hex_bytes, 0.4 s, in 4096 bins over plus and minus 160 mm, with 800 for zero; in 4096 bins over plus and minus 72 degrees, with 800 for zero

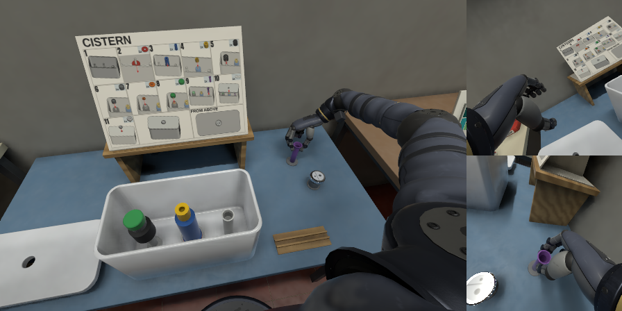R 240 584 543, -9 95 -30, -96 0 26, 17, tips 15 29 125, 24 61 126, 6 61 125, -10 40 66, -21 39 60. L -508 304 97, 12 81 58, 9 57 -81, 65, tips 15 -6 124, 21 -86 126, 4 -87 126, -13 -87 122, -27 -87 110. Base. Head -26 49. Camera 668, 0 76 65, 100 0 0

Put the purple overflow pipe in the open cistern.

88A802684800800800FF48188977CB7F47BF7EE8017BD7F08028017C080680E7C9800800800800800800521800800800800800800800800800800800800800800800800800800800800
